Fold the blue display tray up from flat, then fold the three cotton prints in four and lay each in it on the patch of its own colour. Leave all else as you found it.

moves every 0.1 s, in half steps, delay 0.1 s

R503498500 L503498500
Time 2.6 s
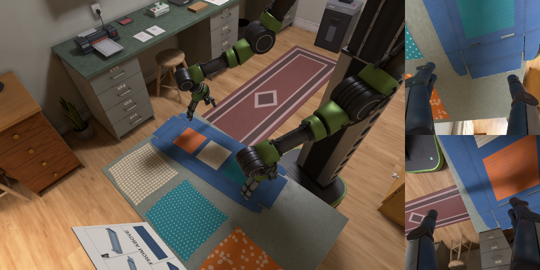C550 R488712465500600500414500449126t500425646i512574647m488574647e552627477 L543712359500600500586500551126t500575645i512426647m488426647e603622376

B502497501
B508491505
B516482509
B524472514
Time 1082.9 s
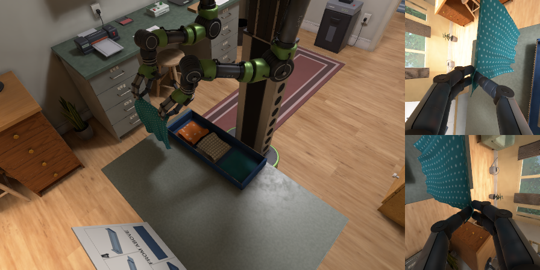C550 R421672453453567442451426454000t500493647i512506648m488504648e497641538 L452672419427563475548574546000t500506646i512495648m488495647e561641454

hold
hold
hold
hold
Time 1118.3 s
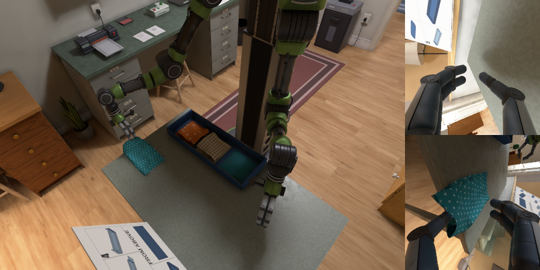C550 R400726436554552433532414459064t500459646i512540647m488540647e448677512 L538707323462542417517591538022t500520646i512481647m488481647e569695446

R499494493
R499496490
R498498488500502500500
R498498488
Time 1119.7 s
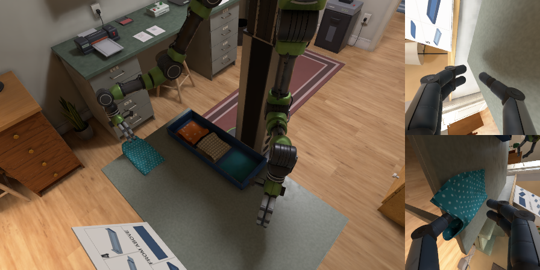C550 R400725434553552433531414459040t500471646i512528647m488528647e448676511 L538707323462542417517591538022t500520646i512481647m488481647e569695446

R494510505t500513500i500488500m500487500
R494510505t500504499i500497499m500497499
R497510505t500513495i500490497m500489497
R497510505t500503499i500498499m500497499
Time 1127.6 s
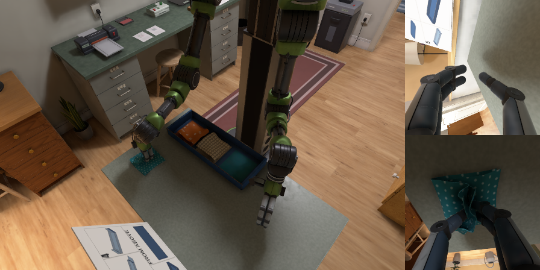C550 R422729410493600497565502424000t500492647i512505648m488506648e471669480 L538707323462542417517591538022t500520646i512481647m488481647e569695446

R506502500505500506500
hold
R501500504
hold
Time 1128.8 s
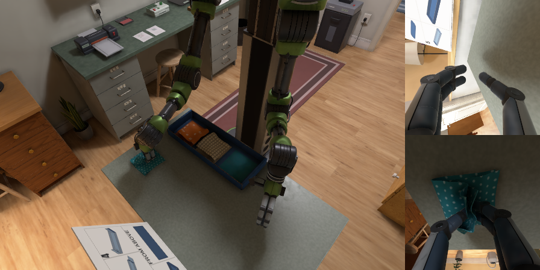C550 R423729409490599500565507424000t500492647i512505648m488506648e471669479 L538707323462542417517591538022t500520646i512481647m488481647e569695446

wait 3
Rt500512495i500503500m500503500
hold
Ri500506502m500506502
Ri500506502m500506502
Ri500506502m500506502
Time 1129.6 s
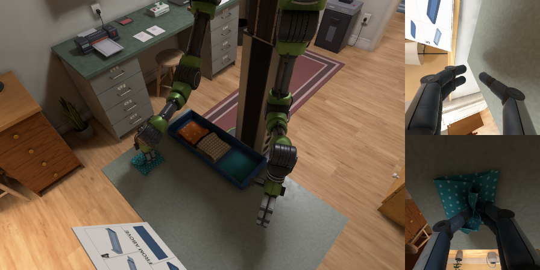C550 R423729409490599500565507424000t500500644i512512650m488513650e471669479 L538707323462542417517591538022t500520646i512481647m488481647e569695446

Ri500506502m500506502
Ri500506502m500506502
Ri500506501m500506501
Ri500505501
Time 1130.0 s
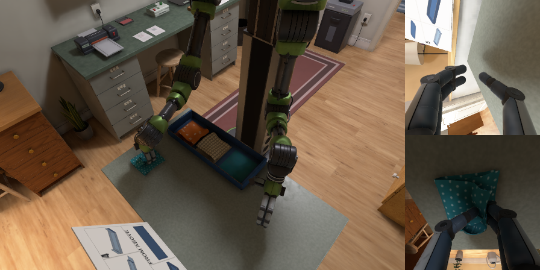C550 R423729409490599500565507424000t500504642i512519652m488520652e471669479 L538707323462542417517591538022t500520646i512481647m488481647e569695446

Ri500504500m500504500
Ri500505500m500504500
Rm500504500
Ri500505500m500505500
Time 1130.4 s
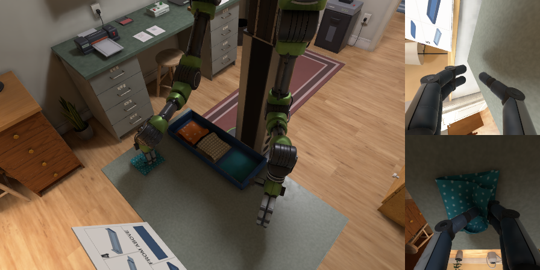C550 R423729409490599500565507424004t500504642i512525652m488525652e471669479 L538707323462542417517591538022t500520646i512481647m488481647e569695446

Ri500505500m500505500
Ri500505500m500505500
Ri500505500m500505500
Ri500506500m500505500
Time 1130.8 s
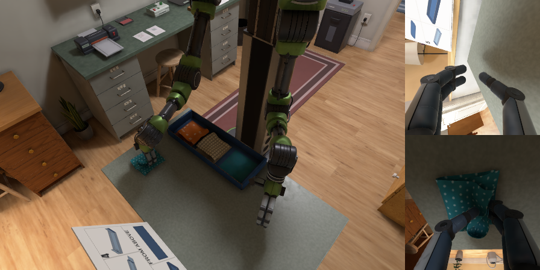C550 R423729409490599500565507424010t500504642i512530652m488531652e471669479 L538707323462542417517591538022t500520646i512481647m488481647e569695446

Ri500506500m500505500
Ri500506500m500505500
Ri500505500m500505500
Ri500505500m500505500
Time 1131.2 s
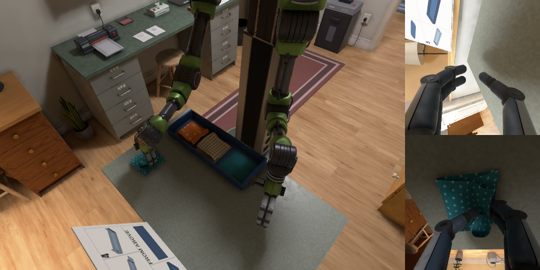C550 R423729409490599500565507424016t500504642i512537652m488536652e471669479 L538707323462542417517591538022t500520646i512481647m488481647e569695446

Ri500505500m500504500
Ri500505500m500504500
Ri500504499m500504499
Ri500504499
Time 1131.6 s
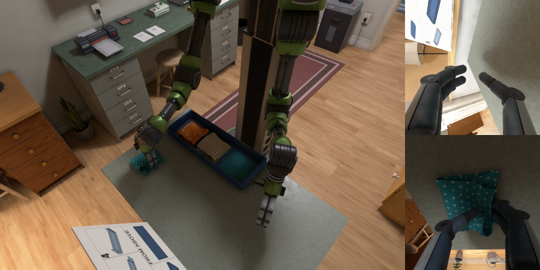C550 R423729409490599500565507424021t500504642i512542652m488541652e471669479 L538707323462542417517591538022t500520646i512481647m488481647e569695446

Ri500504499m500503499
Ri500505499m500505499
R501496502i500505499m500505499
R506488498i500505499m500505499
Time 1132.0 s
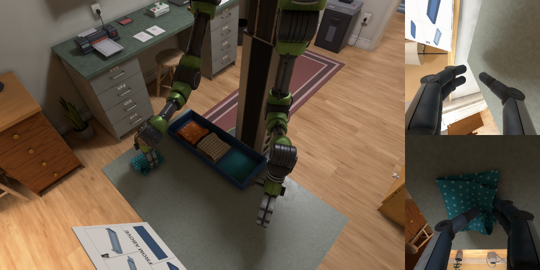C550 R423728409490599500565507424027t500504642i512548651m488547651e471669479 L538707323462542417517591538022t500520646i512481647m488481647e569695446

R509476495i500505499m500505499
R509466495i500505499m500505499
R503462500497500497500i500505499m500505499
R492466512494500492500i500505499m500505499
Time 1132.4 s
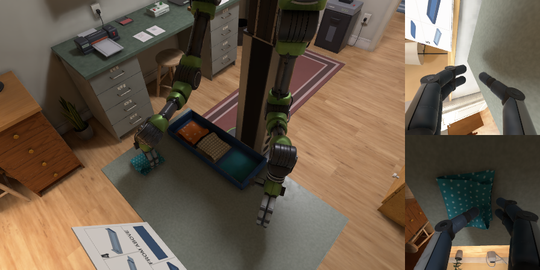C550 R424724408490599500565507424031t500504642i512553650m488551650e472668478 L538707323462542417517591538022t500520646i512481647m488481647e569695446

R484472519489500491500i500505499m500505499
Ri500505499m500505499
Ri500505499m500505499
R497498505497500497500i500504499m500505499
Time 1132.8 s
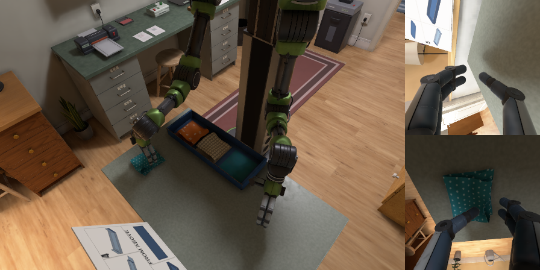C550 R422720409494600496565501424037t500504642i512558649m488557649e471670481 L538707323462542417517591538022t500520646i512481647m488481647e569695446

R500500503i500504499m500504499
Ri500503499m500504499
Rt500497500i500506499m500505499
Ri500506498m500506498
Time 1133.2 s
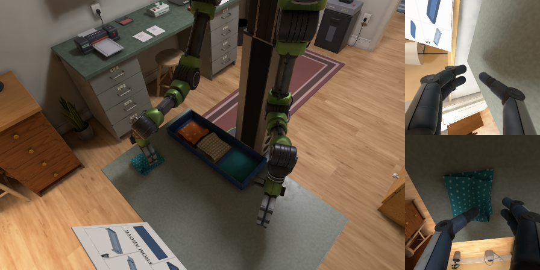C550 R422720409494600495565500424042t500503642i512563648m488562648e470670481 L538707323462542417517591538022t500520646i512481647m488481647e569695446

Rt500496501i500506498m500506498
Rt500495502i500506498m500506498
Rt500494502i500506498m500506498
Rt500495502i500506498m500506498
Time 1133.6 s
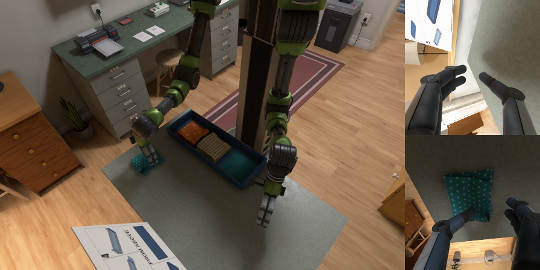C550 R422720409495600495565500424055t500498644i512570645m488569646e470670481 L538707323462542417517591538022t500520646i512481647m488481647e569695446

Rt500495501i500505498m500505498
Rt500495501i500504499m500504499
Rt500495501
Rt500494501i500502499
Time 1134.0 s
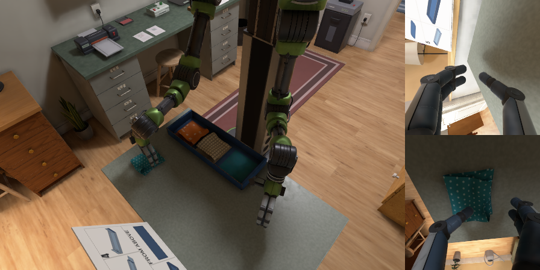C550 R422720409494600495565500424067t500491645i512576644m488575644e470670481 L538707323462542417517591538022t500520646i512481647m488481647e569695446

Rt500494501i500502499m500502499
Rt500494501
Rt500494501i500501500m500502500
Rt500494501i500501500m500501500
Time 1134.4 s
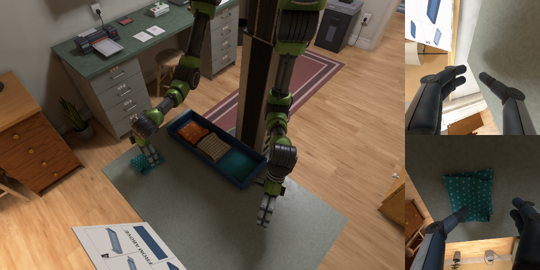C550 R422720409494600495565500424075t500485646i512577643m488576643e470670481 L538707323462542417517591538022t500520646i512481647m488481647e569695446

Rt500494501m500501500
R498502501500494500500t500494501i500501500m500502500
R499502496502482499500t500494501i500501500
R498502488504470499500t500495501i500501500m500502500
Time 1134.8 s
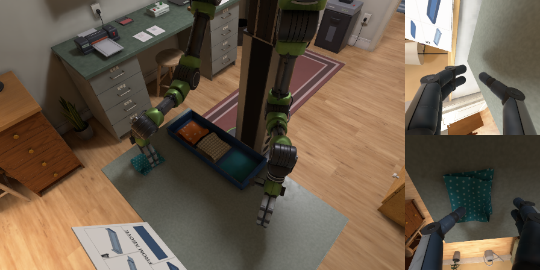C550 R422720409495600495567500426084t500477648i512579643m488579643e470670481 L538707323462542417517591538022t500520646i512481647m488481647e569695446

R499502483504462499500t500495500i500502500m500503499
R499502483504460499500t500495500m500503499
R499502483502458499500t500495499i500502499m500504498
R497502484502458499500t500495500i500503499
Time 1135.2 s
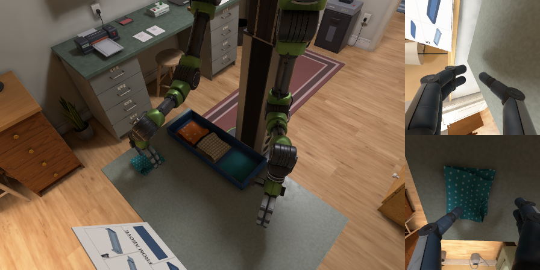C550 R422721406496600497581501442093t500471648i512581643m488582642e471669480 L538707323462542417517591538022t500520646i512481647m488481647e569695446

R496502483502458499500t500495500m500503499
R497502481503458497500t500494500
R497502481503458497500t500494500i500503499
R497502481503458497500t500494500m500503499
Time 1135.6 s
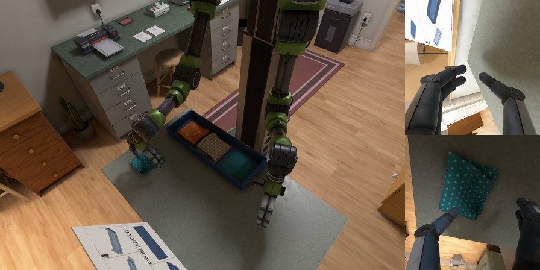C550 R422721402498600498593501463103t500465648i512584641m488585641e471669480 L538707323462542417517591538022t500520646i512481647m488481647e569695446

R497502481503458500500t500495499i500503498
R497500481503458500500t500495499i500503498m500503498
R499500483502458499500t500495499m500502498
R497502484502458499500t500494500i500501500m500502499
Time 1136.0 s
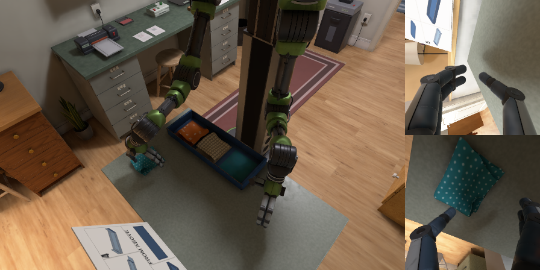C550 R421721399499600500599501485112t500459647i512588639m488588639e471669479 L538707323462542417517591538022t500520646i512481647m488481647e569695446

R495506488502458499500t500494499
R492508491500456500500t500494499i500501500
R494510492500456500500t500495499
R493510495500458500500
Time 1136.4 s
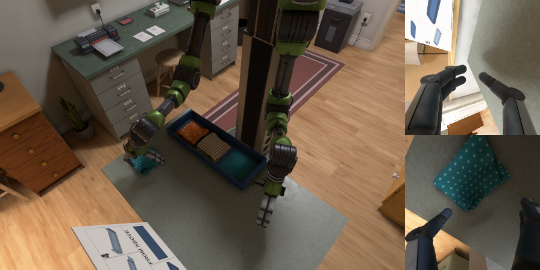C550 R420722396500600501600500509121t500452646i512589639m488590639e471670480 L538707323462542417517591538022t500520646i512481647m488481647e569695446

R493512495500458500500
R493510495497458500500t500499500
R493510495497458500500
R493508495497462500500
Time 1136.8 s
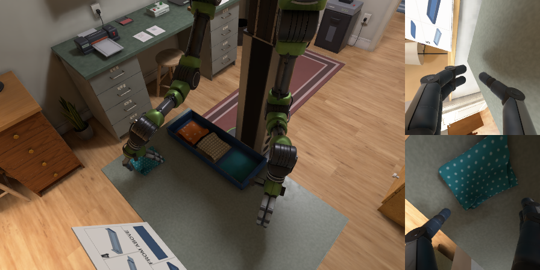C550 R419724395500600501595500532123t500450646i512589639m488590639e470671482 L538707323462542417517591538022t500520646i512481647m488481647e569695446

hold
R498504501500486500500
hold
hold
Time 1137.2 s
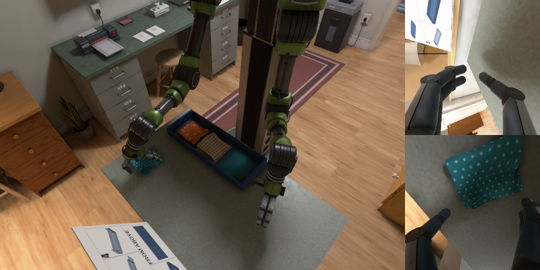C550 R419724394499600500590500543123t500450646i512589639m488590639e470672483 L538707323462542417517591538022t500520646i512481647m488481647e569695446

hold
R498502504
R500504503500502497500
R503508503502502496500
R504512502502504493500
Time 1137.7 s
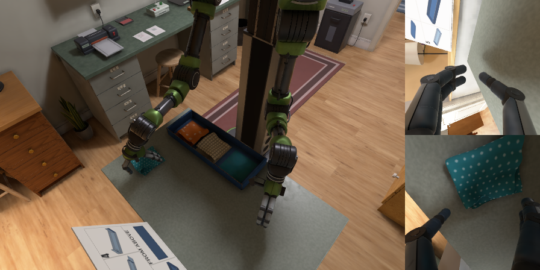C550 R419725394500600501591499542123t500450646i512589639m488590639e470671483 L538707323462542417517591538022t500520646i512481647m488481647e569695446

R504514502504504492500
R504514502504504492500
R504514502504504492500
R505514503
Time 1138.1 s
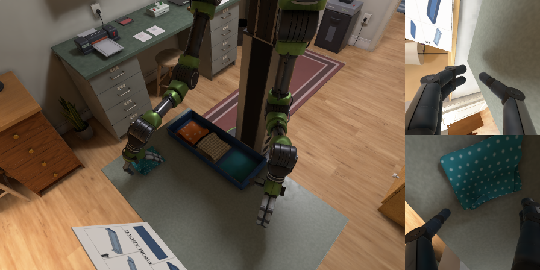C550 R420727394505600503591494540123t500450646i512589639m488590639e468669481 L538707323462542417517591538022t500520646i512481647m488481647e569695446

R505514503502502493500
R507514505
R507514505
R506516508
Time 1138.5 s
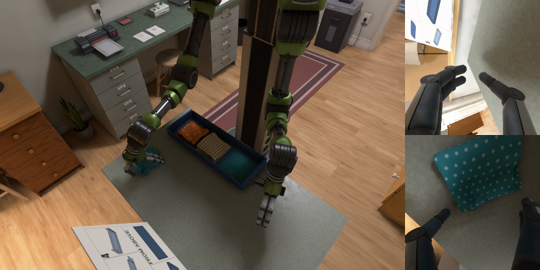C550 R421729393508600504591491540123t500450646i512589639m488590639e468668480 L538707323462542417517591538022t500520646i512481647m488481647e569695446

R506514508
R508512509
R509508511
R510506512
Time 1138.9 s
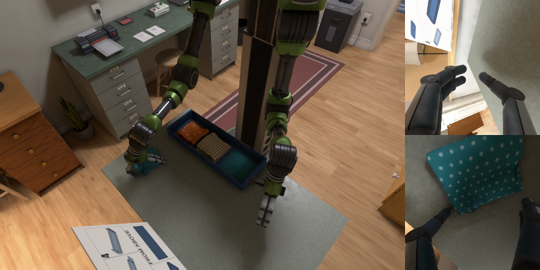C550 R422731394508600504591491540123t500450646i512589639m488590639e469669481 L538707323462542417517591538022t500520646i512481647m488481647e569695446

R512504514
R511502517
R511502517
R510500515
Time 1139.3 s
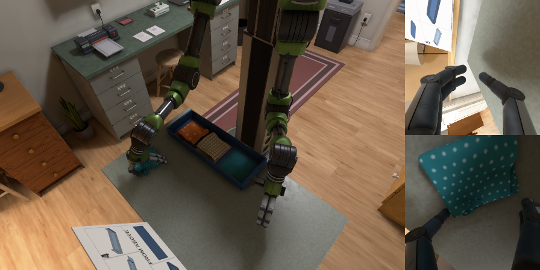C550 R424732396508600504591492540123t500450646i512589639m488590639e470671483 L538707323462542417517591538022t500520646i512481647m488481647e569695446

R512500514
R512500514
R508500512
R505500509
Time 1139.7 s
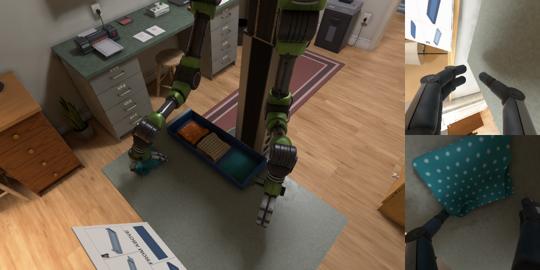C550 R425731397508600504591492540123t500450646i512589639m488590639e471673484 L538707323462542417517591538022t500520646i512481647m488481647e569695446

hold
hold
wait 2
R496496501t500502499i500483507m500483507
R492490499t500504500i500474508m500473508
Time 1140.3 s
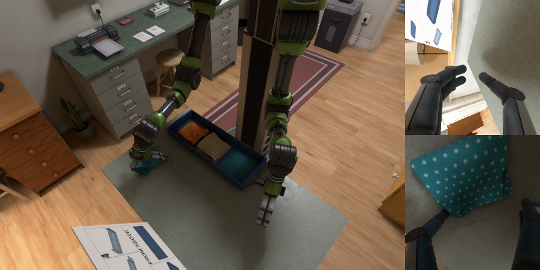C550 R426732398508600504591491540122t500450646i512589639m488589639e471673485 L538707323462542417517591538022t500520646i512481647m488481647e569695446

R489484499t500505500i500476506m500475506
R488480502t500505500i500484502m500484502
R490478506t500505500i500488500m500488500
R492478509t500503500i500489500m500488500
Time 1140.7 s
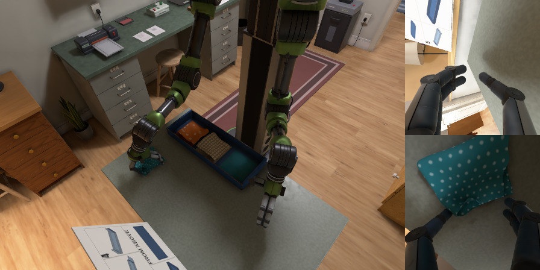C550 R424729397508600504591491540089t500456645i512562647m488561647e470672484 L538707323462542417517591538022t500520646i512481647m488481647e569695446

R493478514i500489500m500488500
R495480515i500488500m500488500
R495484515i500488500m500489500
R494488518498498501500t500506500i500498500m500498500
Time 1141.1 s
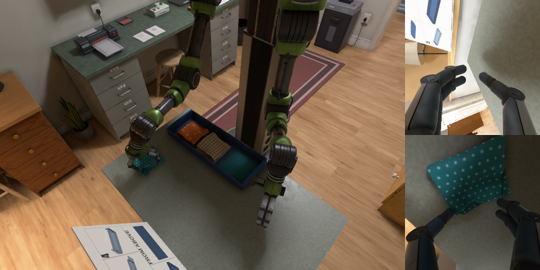C550 R423725398508600503591492540073t500458646i512548647m488547647e470673485 L538707323462542417517591538022t500520646i512481647m488481647e569695446

R494494521498498504500t500517498i500493500m500492500
R494498524498496504500t500502500i500497500m500497500
R494500526497496505500t500494500
R492500528497496505500
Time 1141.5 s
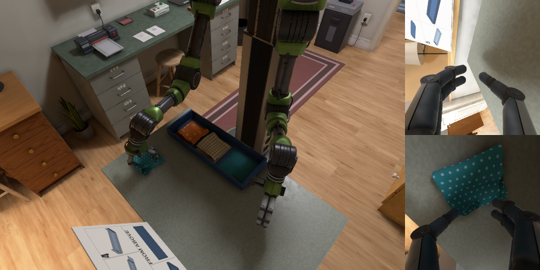C550 R422724401506600503591494541058t500466645i512541647m488541647e471676488 L538707323462542417517591538022t500520646i512481647m488481647e569695446

R492502528497496505500
R491500526497496505500
R494502526498494504500
R492502525498494504500
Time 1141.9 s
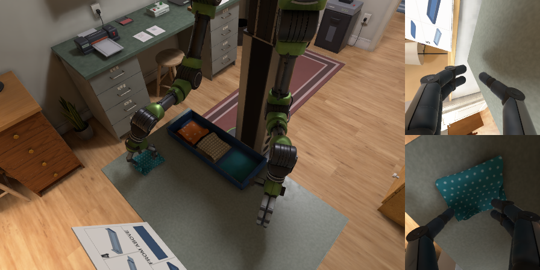C550 R421724405503600501590497543066t500458645i512541647m488541647e472679492 L538707323462542417517591538022t500520646i512481647m488481647e569695446

R494504524498496504500
R495508522498496504500
R496512520
R499518517
